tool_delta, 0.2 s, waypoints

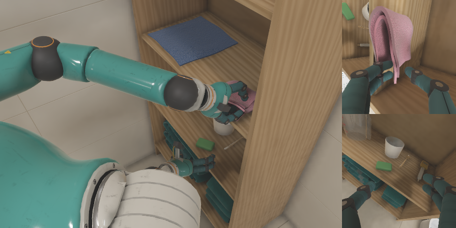R 42 814 572, 56 52 65, 83 -35 -44, 93, tips 0 -56 146, 12 55 147, -12 55 147. L 148 544 548, 65 61 45, 50 -79 36, 22, tips 0 20 146, 12 -20 147, -12 -19 147. Camera 933, -4 72 69, 100 6 0

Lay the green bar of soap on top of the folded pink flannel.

R500500500500500500501t500500500i500500500m500500500 L497489481500500500500t500500500i500500500m500500500
